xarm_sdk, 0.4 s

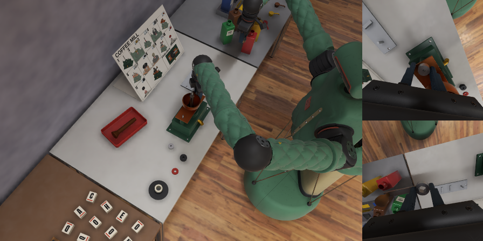R 510 -304 241, 0 0 -100, 38 93 0, 33. L 689 1 138, 0 0 -100, -39 92 0, 36. Camera 690 897 1384, 4 -51 -86, -99 -15 4
right.set_servo_cartesian([509.8, -303.5, 240.8, 179.9, -0.1, 157.9])
right.set_gripper_position(259)
left.set_servo_cartesian([689.2, 0.5, 138.3, 179.9, 0.2, -157.1])
left.set_gripper_position(279)

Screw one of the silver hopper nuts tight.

right.set_servo_cartesian([508.7, -303.1, 242.0, 180.0, -0.1, 158.0])
right.set_gripper_position(3)
left.set_servo_cartesian([688.1, 1.0, 139.2, 179.9, 0.3, -157.0])
